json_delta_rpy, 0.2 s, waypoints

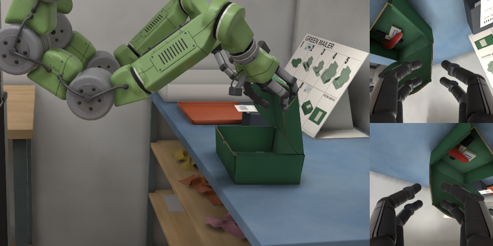R 568 -167 222, 61 35 -71, -59 80 -11, 35, tips 18 -26 146, 18 25 147, -18 25 146, -18 -26 147. L 570 147 223, 61 -36 -70, 60 79 12, 35, tips 19 26 147, 18 -25 147, -18 -25 147, -18 25 147. Base. Camera 162 -1470 531, 15 95 -27, 99 -14 5

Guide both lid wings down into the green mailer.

{"right": {"position": {"x": 19.8, "y": 8.8, "z": -22.0}, "rotation": {"roll": -0.2, "pitch": -0.5, "yaw": 1.0}, "grip": 0.28, "thumb": {"thumb_x": 0.0, "thumb_y": -0.2, "thumb_z": 0.0}, "index": {"index_x": 0.0, "index_y": 0.3, "index_z": -0.6}, "middle": {"middle_x": 0.0, "middle_y": 0.3, "middle_z": 0.1}, "ring": {"ring_x": 0.0, "ring_y": 0.0, "ring_z": -0.2}}, "left": {"position": {"x": 19.0, "y": -9.3, "z": -21.6}, "rotation": {"roll": 0.0, "pitch": -0.1, "yaw": -0.8}, "grip": 0.27, "thumb": {"thumb_x": 0.0, "thumb_y": -0.3, "thumb_z": -0.3}, "index": {"index_x": 0.0, "index_y": 0.8, "index_z": -0.1}, "middle": {"middle_x": 0.0, "middle_y": -0.1, "middle_z": 0.0}, "ring": {"ring_x": 0.0, "ring_y": 0.6, "ring_z": -0.7}}, "base": {"forward": -0.2, "left": 0.0, "turn_left": 0.0}}
